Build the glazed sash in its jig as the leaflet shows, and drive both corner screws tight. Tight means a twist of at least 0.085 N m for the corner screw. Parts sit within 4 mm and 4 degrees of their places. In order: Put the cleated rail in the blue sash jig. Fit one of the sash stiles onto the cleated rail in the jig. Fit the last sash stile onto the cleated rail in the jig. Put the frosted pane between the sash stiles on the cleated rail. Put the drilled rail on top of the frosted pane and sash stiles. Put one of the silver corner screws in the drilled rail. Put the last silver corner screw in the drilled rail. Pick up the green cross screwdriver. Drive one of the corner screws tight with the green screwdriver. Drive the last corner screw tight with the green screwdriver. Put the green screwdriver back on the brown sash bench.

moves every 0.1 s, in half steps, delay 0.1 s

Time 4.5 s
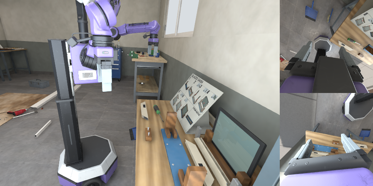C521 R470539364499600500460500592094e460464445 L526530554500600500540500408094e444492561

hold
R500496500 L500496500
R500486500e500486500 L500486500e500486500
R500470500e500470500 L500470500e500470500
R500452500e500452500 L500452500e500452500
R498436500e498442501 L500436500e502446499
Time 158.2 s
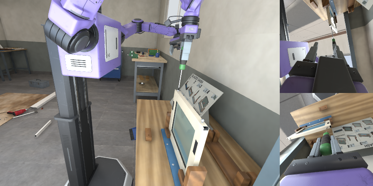C521 R549517404499600499519501598030e489442350 L555515465478552417584467457055e492475548

R500500498500550500500
R500492498500498500500
R500484498500460500500e505508479
R500482498500422500500e515518463
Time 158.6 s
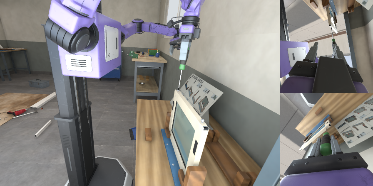C521 R549517404498600500547501588030e485439355 L555516466478552417584467457055e492475548

R500484500500386500500e524530450
R498492500500358500500e532542444
R500496500500344500500e536548443
R502498500500340500500
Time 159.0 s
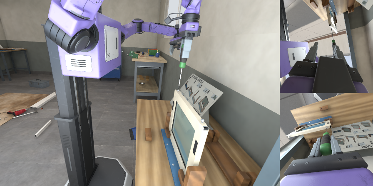C521 R548515404499600499493501600030e488442349 L555516466478552417584467457055e492475548

R502498500500338500500
R500500500500338500500e537558451
R498500500500336500500
R498500500500336500500
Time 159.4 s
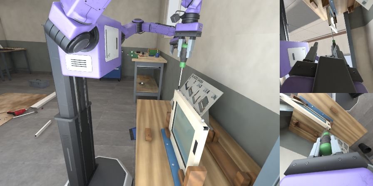C521 R548515404500600498422501562030e493450342 L555516465478552417584467457055e492475548

R500500498500336500500e533566465
R500500500500336500500
R500500500500336500500e531570473
R500500500500336500500
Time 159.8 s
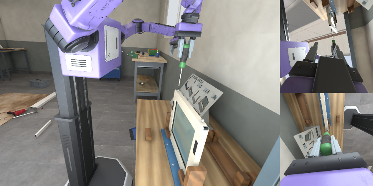C521 R548515404501600499401501484030e499459336 L555516465478552417584467457055e492475548

R500500500500336500500e529568482
R500500500500338500500
R500500498500338500500e527568490
R500500498500338500500
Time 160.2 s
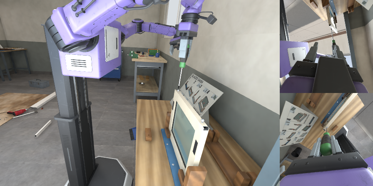C521 R548515403501600500446501416030e503469333 L555516465478552417584467457055e492475548

R500500498500336500500
R500500498500336500500e524566504
R500500498500336500500
R500500500500336500500
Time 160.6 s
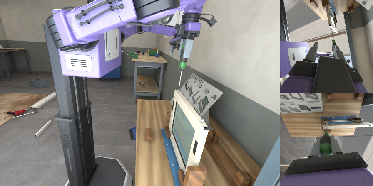C521 R549515403501600501526500404030e506478333 L555516465478552417584467457055e492475548

R500500500500344500500e519566513
R500500500500382500500
hold
hold
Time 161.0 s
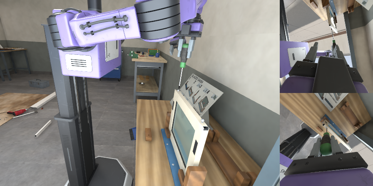C521 R549515403500600501585500447030e509488334 L555516465478552417584467457055e492475548

hold
hold
hold
R500504500500484500500
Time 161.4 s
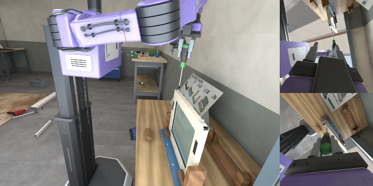C521 R549515403500600501589501454030e510489335 L555516465478552417584467457055e492475548

R498510501500472500500e501506502
R498516501500470500500e500508498
R500520502500488500500e499500498
R500516500500536500500e494488490
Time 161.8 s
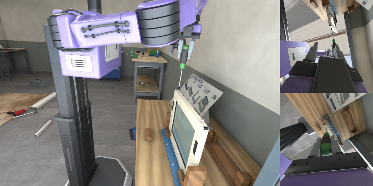C521 R549517404500600501594501465030e510490335 L555516465478552417584467457055e492475548

R500512500500588500500e490468489
R500508500500630500500e485454486
R500508500500652502500e482444488
R502508499500660502500e480440489
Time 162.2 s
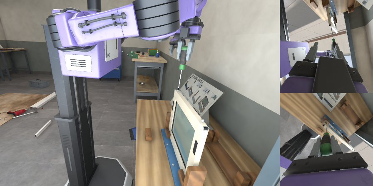C521 R549517404501600501573500431030e509487333 L554516465478552417584467457055e492475548

R502508499500664502500e479438493
R500506498500664500500e479440495
R500506500500664500500
R500506498500664500500
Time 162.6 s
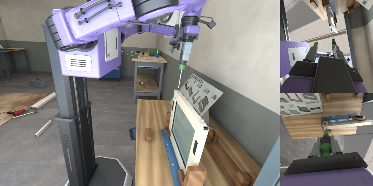C521 R549518403501600501499501400030e506478332 L555516465478552417584467457055e492475548

R502506499502666500500e475436508
R502506499502666500500
R502506499500666502500e475442517
R502506500500664502500
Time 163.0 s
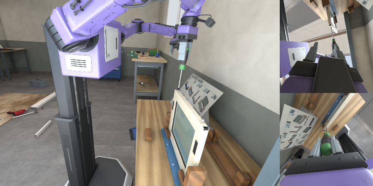C521 R548518403502600500426501433030e502468333 L555516465478552417584467457055e492475548

R502506500500664502500
R502506500500666500500e473440528
R502506500500666500500
R502506499500666500500
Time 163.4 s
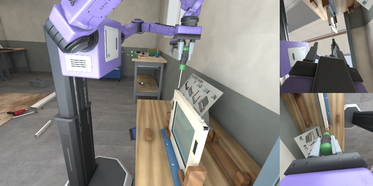C521 R548518404501600499400501510030e498458337 L555516465478552417584467457055e492475548

R502506499500664500500e470442540
R500506498500664500500
R500506500500666500500
R500506500500666500500e464448553
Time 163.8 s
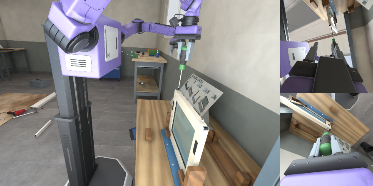C521 R548518404500600499440501580030e494450342 L555516465478552417584467457055e492475548

R500506500500666500500
R500506498500666500500
R502506499500656500500e465462559
hold
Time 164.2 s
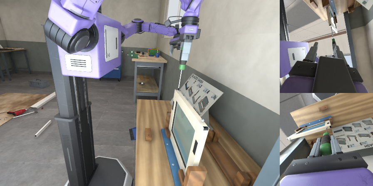C521 R549518404499600499519501598030e488442351 L555516465478552417584467457055e492475548

R502502499500550500500
R502492499500496500500
R503482497500460500500
R500482498500420500500
